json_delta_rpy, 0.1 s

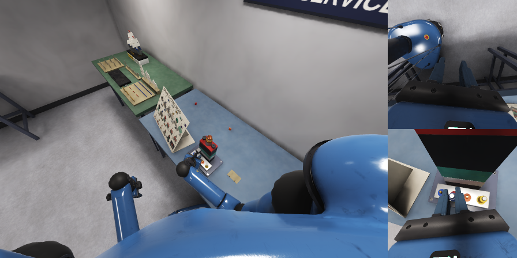R 442 -128 868, 52 -48 -71, -68 -74 0, 17. L 322 250 851, 0 -1 -100, 99 14 0, 36. Base. Camera 102 -17 1646, 58 -14 -80, -24 -97 0

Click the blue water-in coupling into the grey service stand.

{"right": {"position": {"x": 5.0, "y": 0.6, "z": -0.6}, "grip": 0.00}}
